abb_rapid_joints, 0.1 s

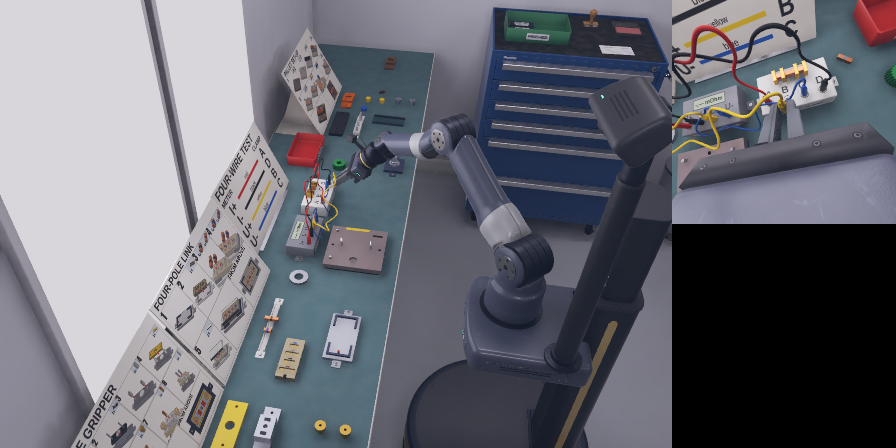R joints 48 63 56 53 41 -84, 611 -441 116, 71 0 -71, -1 -100 0, 11. Torso joints 458. Base. Camera 306 1166 1335, 14 -74 -65, -98 -19 0
MoveAbsJ [48.2,63.1,56.0,53.3,40.6,-83.6], vmax, fine, tool0;
g_MoveTo 10.9;
Set_torso [457.8];
Set_base [0.0,0.0,0.0];

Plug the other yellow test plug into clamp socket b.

MoveAbsJ [46.0,66.5,49.3,50.1,41.1,-77.9], vmax, fine, tool0;
g_MoveTo 0.0;
Set_base [0.0,0.1,0.0];
